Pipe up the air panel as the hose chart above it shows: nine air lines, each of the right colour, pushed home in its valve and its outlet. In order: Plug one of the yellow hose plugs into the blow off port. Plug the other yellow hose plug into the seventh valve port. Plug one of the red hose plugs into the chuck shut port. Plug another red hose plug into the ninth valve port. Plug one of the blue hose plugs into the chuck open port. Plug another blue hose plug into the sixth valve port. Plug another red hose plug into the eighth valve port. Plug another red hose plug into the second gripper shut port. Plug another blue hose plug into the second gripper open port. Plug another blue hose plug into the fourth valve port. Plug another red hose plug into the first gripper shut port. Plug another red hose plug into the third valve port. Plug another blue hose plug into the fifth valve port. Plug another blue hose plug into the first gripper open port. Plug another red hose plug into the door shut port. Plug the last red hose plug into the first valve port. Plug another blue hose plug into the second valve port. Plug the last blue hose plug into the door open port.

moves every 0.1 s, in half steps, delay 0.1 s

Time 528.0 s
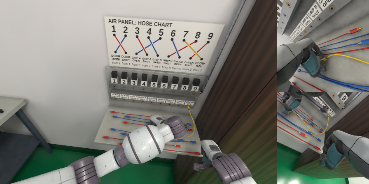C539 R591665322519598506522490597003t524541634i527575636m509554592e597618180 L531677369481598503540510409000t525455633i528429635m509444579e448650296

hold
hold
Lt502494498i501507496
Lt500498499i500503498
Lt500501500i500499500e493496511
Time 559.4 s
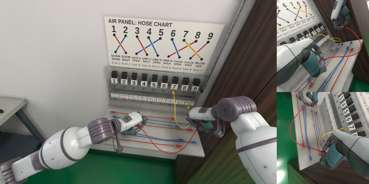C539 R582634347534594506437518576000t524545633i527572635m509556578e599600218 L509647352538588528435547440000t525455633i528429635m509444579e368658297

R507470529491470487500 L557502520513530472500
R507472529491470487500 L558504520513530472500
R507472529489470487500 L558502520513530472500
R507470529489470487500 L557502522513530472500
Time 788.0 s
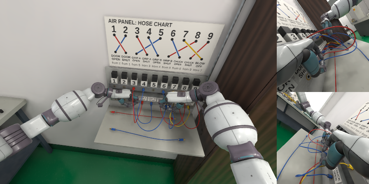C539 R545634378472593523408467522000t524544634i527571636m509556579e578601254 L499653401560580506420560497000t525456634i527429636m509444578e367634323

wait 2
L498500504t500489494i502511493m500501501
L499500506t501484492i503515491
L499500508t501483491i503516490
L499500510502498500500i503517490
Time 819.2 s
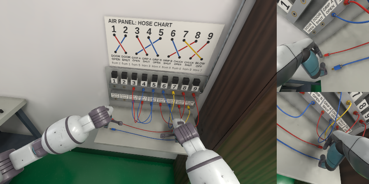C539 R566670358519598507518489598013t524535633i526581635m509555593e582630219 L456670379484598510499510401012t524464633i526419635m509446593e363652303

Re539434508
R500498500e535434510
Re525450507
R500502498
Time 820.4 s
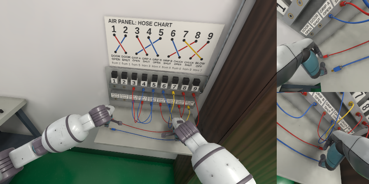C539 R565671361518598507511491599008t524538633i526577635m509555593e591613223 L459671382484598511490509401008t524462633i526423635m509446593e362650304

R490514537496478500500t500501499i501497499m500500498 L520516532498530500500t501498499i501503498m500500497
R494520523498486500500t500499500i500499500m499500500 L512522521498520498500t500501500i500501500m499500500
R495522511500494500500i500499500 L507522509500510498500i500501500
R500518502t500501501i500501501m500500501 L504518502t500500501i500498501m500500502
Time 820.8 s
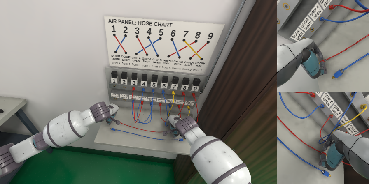C539 R563675369517598507497494600006t524539633i527575635m509555592e589612230 L462675388485598511471506405005t524460632i527425634m509446591e361647307

R500512500i500501500 L502512500
Li500499500
R500504500500498500500i500501500 L500504500t500499500
hold
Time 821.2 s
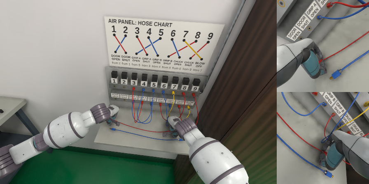C539 R563677369517598507496493600006t524540633i527576635m509555593e588613230 L463678388486598512469507405006t524461633i527423635m509446593e361648306

R500502500
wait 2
R498502500t500503500i500497500 Lt500497500i500503500
R498504500t500505500i500495500 Lt500495500i500505500
hold
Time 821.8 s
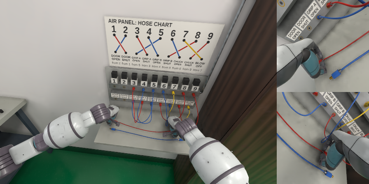C539 R563677369517598507496493600005t524540633i527576635m509555593e588613230 L463678388486598512469507405005t524460633i527424635m509446593e360648306

Rt500504500i501495500 Lt500496500i501505500
R500502500t500501499i500497499m500500499 Lt500500499i500501499m500500499
R500502500t501503498i501496498m500500497 L500500500t500498498i500503498m500500497
R502496500m500499496 L500494500m500501496e495492507
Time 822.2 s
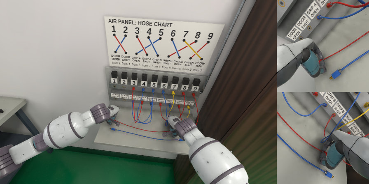C539 R563677369517598507496493600000t524543634i527573636m509555593e588613230 L463678388486598512470507405000t524457634i527427636m509446593e360648306

R502486500m500500496 L500486502t501496499i501504499m500500496e495490511
R504476500t500503499m500500497 L500474502m500500496e499490510
R506474499t500503499i500496499m500500496 L500472500i501504499m500500497e501494508
R506480499i500497499m500500496 L500478500t500495498i501505497m500500497
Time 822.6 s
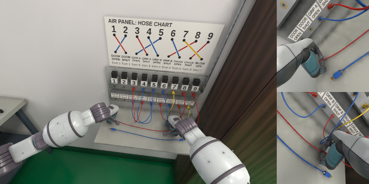C539 R563675369517598507496493600000t525544633i527572635m509554588e589612230 L463676388486598512469507405000t525456633i527428636m509446588e360647307

Rm500500496 Li501506497m500500497
R500500500m500500496 Lt500494498m500500497
Ri501496499
Rm500501497 Lt501493497i501507496m500499497
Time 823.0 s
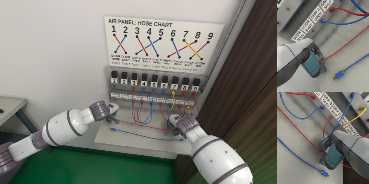C539 R563673369517598507495493600000t525544633i527572635m509554583e589611230 L463673388486598512469507405000t524456633i527428636m509446584e360646308

hold
Lt501492496i501509495m500499497
hold
hold
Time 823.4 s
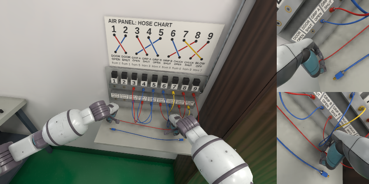C539 R563673369517598507496493600000t525544633i527571636m509555580e589611230 L463673388486598512469507405000t525456633i527428636m509445581e360646308

Lm500500498
hold
R500498498t500504499i500496498 L500498498
R499488490e509490493 L499490490
R498478478e516484482 L497480476
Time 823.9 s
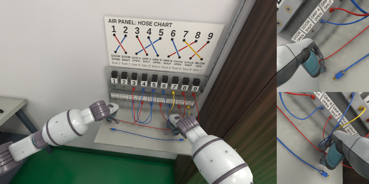C539 R563672368517598507496494600000t525544633i527571636m509555580e590611230 L463673388486598512469507405000t525455633i527428636m509445579e360646308

R495468456 L493470453
R493466434t500505498m500500499 L490466431
R493470414i501495497 L488470413
R490474411500496502500t500506498i501494497 L490474409498504502500
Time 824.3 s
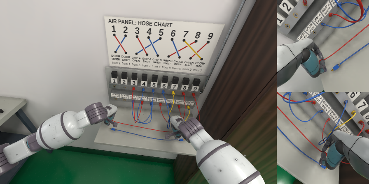C539 R562666358517598508496493600000t525544633i527572636m509555580e594608223 L461667377487598512469508405000t525455633i527428636m509445579e357646306

R491474420498490500500t500507497i501493496 L493474420498510502500
R491468439498482500500t501508497i502492496e529466449 L495468440498518502500
R492458465498472500500t501509496i502491495 L498458464498528500500
R492454481498464502500t501510496 L500452482498536500500e460458520
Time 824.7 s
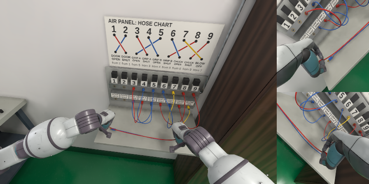C539 R560660343517598510487493599000t524545633i527572636m509555579e600605209 L460661362487598514461507408000t525455633i527428636m509445579e351646303

R487450493498460502500 L501450492498538500500
R475454497496460500500 L498452498498538500500
R452464503496462498500 L487458507498538498500
R427474510496462496500 L475466515500538498500
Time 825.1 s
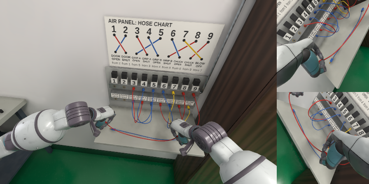C539 R556650342515598512461494592000t524545633i527572636m509555579e604596206 L460651361490598516438507422000t525455633i527428636m509445579e344638307

R401486515495464494500t501508496i501492495m500500499 L464476522500536496500
R389490518495464492500i501491495e478496575 L459480527500534496500
R383494517493466491500e475494581 L457482529500532496500
R385492517493466491500t501507497i502492496e469494584 L459482529500532496500
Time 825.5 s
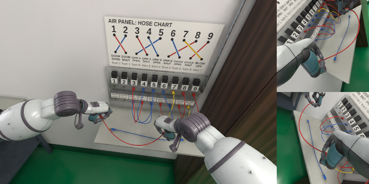C539 R536647345516598514438499579000t524545633i527572636m509555578e601595217 L453646365496598518421508440000t525455633i527428636m509445579e330626307

R385494515495466492500t501506497i502493496e465498584 L459482529500534496500
R387492516495466492500t500505498i501494497 L457480531500534496500
R387494516495466492500t500504498 L457482529500532496500
R385492519495466492500i500495497 L457480529500532496500
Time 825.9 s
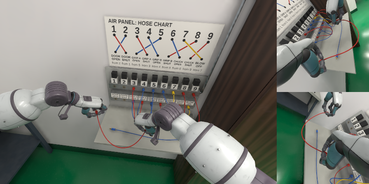C539 R513646348519597514421507561000t524545633i527572636m509555578e594594235 L445643370502598519409509460000t525455633i527428636m509445579e319612306

R385494515495466492500 L457480531502532496500
R385494515495468492500e439488589 L459480531502532496500
R387492516495468492500e433482588 L459482531500532498500
R394492522495468492500 L461482528500532498500
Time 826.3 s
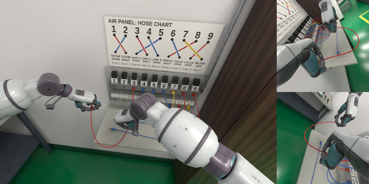C539 R489645352521596515410513541000t524545633i527572636m509555578e583593253 L437639376508598519402511482000t525455633i527428636m509445579e312601305

R411494536495472492500t501506498i501494497 L469486528500526498500
R437498551497480494500t501506497i501493496 L479490526500520498500
R470498574498490498500t501507497i502492496 L493494527
R496500591500496500500t501508496i502491495 L505496526500504500500
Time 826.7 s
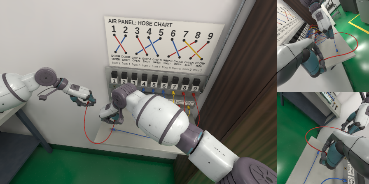C539 R473644360523596516405519524000t524545633i527572636m509555578e568591269 L431636381513598517401513499000t525455633i527428636m509445579e312599306

R509498602t501509496i502490495e445488546 L511500523
R512498605e441486547 L509498525
R512498607e437488545 L509500523
R511504601e432492544 L506500521
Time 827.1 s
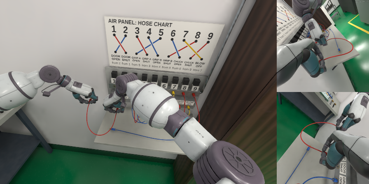C539 R474644381522596516404519522000t524545633i527571636m509555578e556589279 L433636386512598517401513500000t525455633i527428636m509445579e316603309

R518514589500500500500 L506500517
R524524572500502500500 L506500513
R528536553498502500500
R528542537496502498500e462496518 L502500502
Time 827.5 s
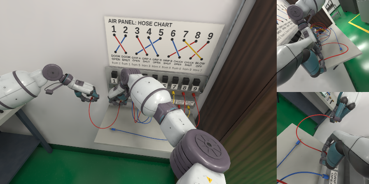C539 R478647398522597514404518523000t524545633i527571636m509555578e542588287 L434636390512598517401513500000t525455633i527428636m509445579e319605311

R523536524e475488513
R516520516500502500500e487488507
R507510507e494496503
R504504502500500500500t501506497i501493496e500498502
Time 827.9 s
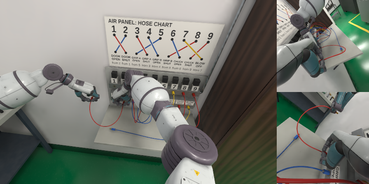C539 R482653402522597511404519523000t524545633i527571636m509555578e535587290 L434636390512598517401513500000t525455633i527428636m509445579e320605311

Rt501504498i501495497e502500500
hold
Li502510495
hold
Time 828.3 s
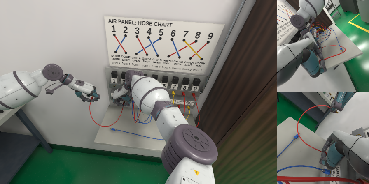C539 R482653402522597512404519523000t524545633i527571636m509555578e535587290 L435636390512598517401513500000t525455633i527428636m509445579e319605311

hold
hold
R498496502498502498500
R498492504
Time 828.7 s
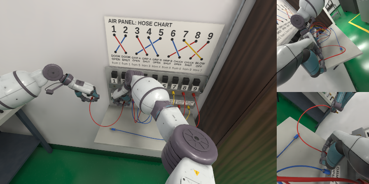C539 R482654402522597511405519523000t524545633i527571636m509555578e535587290 L434636390512598517401513500000t525456633i527429636m509445579e319605311

R497492506
R499496506498500500500
R500500504
hold
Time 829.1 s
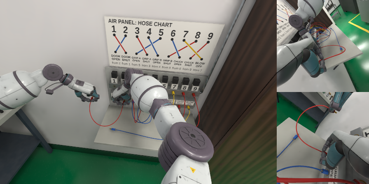C539 R481652403523597510405520523000t525545633i527571636m509555578e533586292 L434636390512598517401513500000t525456633i527429636m509445579e319605311

R502498502
R500496500
R500494500
R500494500
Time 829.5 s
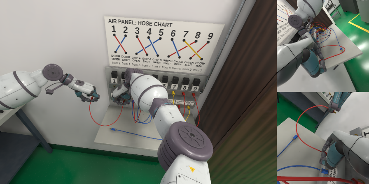C539 R482652404523597510405520523000t525545633i527571636m509555578e532585292 L435636390512598517401513500000t525456633i527429636m509445579e319605311

R500498502
R500504502
R500510500t501505498
R500510500t500505498
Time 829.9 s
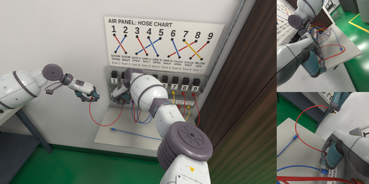C539 R482652404523597510405520523000t525544633i527571636m509555578e532585292 L434636390512598517401513500000t525456633i527429636m509445579e319605311

R500508500
R500506502
R500502502
R500496502
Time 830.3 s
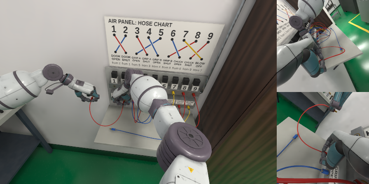C539 R482653404523597510405520523000t524545633i527571636m509555578e532586292 L435636390512598517401513500000t525456633i527429636m509445579e319605311

R500492502
R500492502
Rt501506497i501494496
R500498502t501507497i501493496
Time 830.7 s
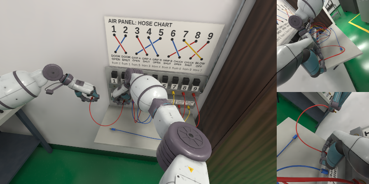C539 R482652404523597510405520523000t524545633i527571636m509555578e531586292 L434636390512598517401513500000t525456633i527429636m509445579e319605311

Rt501508496i501492495
Rt501509496i501491495
Rt501510495i502490494
Ri502490495
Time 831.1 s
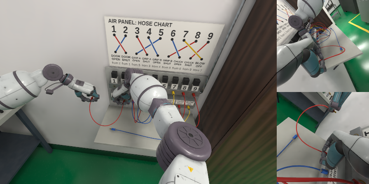C539 R482652404523597510405520523000t524545633i527571636m509555578e531586292 L434636390512598517401513500000t525456633i527429636m509445579e319605311

hold
R500500504t502515493i503485492m500500501
Rt502517491i503484490
R499500506i503483490
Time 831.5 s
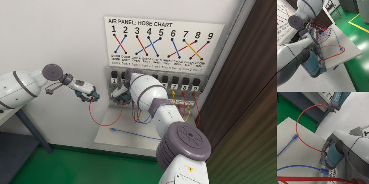C539 R482652404523597510405520523000t525545633i528571636m509555579e531586292 L435636390512598517401513500000t525456633i527429636m509445579e319605311

R499500506
R499496508506498499500m500500499
R503490510516498498500
R505488511520496498500
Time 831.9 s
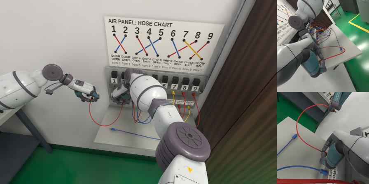C539 R481652405523597512405520523000t525545634i527571636m509555579e531586292 L434636390512598517401513500000t525456633i527429636m509445579e319605311

R507490511520496498500
R505494510516498500500
hold
hold
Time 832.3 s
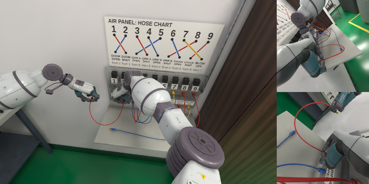C539 R482651406524594524404518523000t525545634i527571637m509555578e538587289 L435636390512598517401513500000t525456633i527429636m509445579e319605311

hold
R501498508500500500500
hold
Rt501513494i503487493
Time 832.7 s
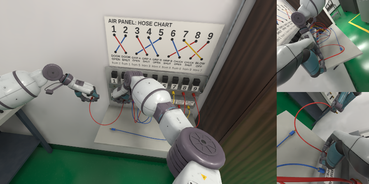C539 R482651406524594524404518523000t525545634i527571637m509555578e539587289 L434636390512598517401513500000t525456633i527429636m509445579e319605311

R502498504t500504498i501496498
R502498502t499500500i499500500
R500500498t499499500i498501500
R500502496i499501500
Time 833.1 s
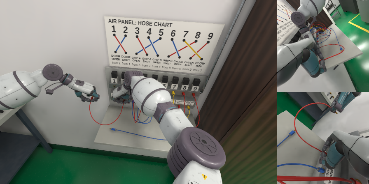C539 R482651406524594524404518523000t526544634i527572637m509555578e539587289 L434636390512598517401513500000t525456633i527429636m509445579e319605311

R499504490496500500500t500498500i500501500
R498504484492502501500t500496499i500504499
R498504480488502501500t500496500e500492502
R498504482490502501500t500498500m500499505
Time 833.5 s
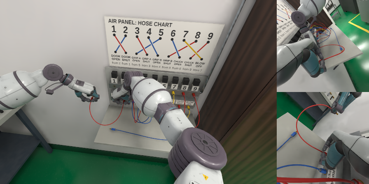C539 R482651404523595521404518523003t525541634i527575637m509555578e540587288 L435636390512598517401513500000t525456633i527429636m509445579e319605311

R499500490494502501500t499500500m500499507
Rm500501509
Ri500499499m500500508
Rm500500507
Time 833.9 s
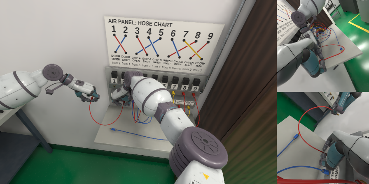C539 R482652401523596517405519523005t525540633i527577636m509555586e540586288 L434636390512598517401513500000t525456633i527429636m509445579e319605311

Rt500502500i500497500m500499505
Rt500505500i501495500
Ri501495500 Lt501492498i502510494
R498500502t500504500i501494500
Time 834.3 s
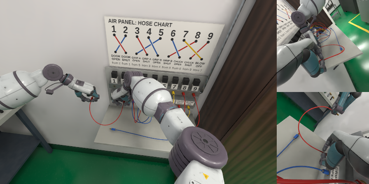C539 R481652401523596517405519523000t524543633i527573636m509554592e540586288 L434636390512598517401513500000t525456633i527429636m509445579e319605311

R498500502498498500500t499503500i500495500
Rt499503500i500495500
R500500502t500504499i501495499
R501500508t500504500i501495499
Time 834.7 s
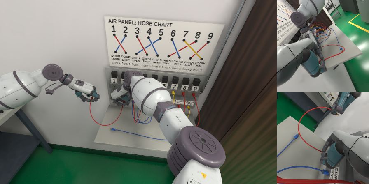C539 R481652402523596516404519522000t524547634i527567636m509554592e539586289 L434636390512598517401513500000t525455634i527429636m509445579e319605311

R502498514t500505499i501495498
R504498518t500502499i500498499
R504500520t500504497i501496497m500500498
R507500525m500500497
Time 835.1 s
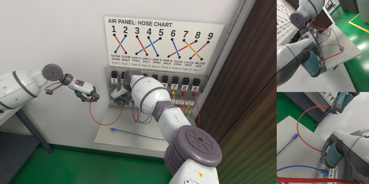C539 R481652403523596516404519522000t525548634i528565636m509554592e537586290 L434636390512598517401513500000t525455634i527429636m509445579e319605311

R509502527m500500496
Rm500500496
Rt499505499
L501504506
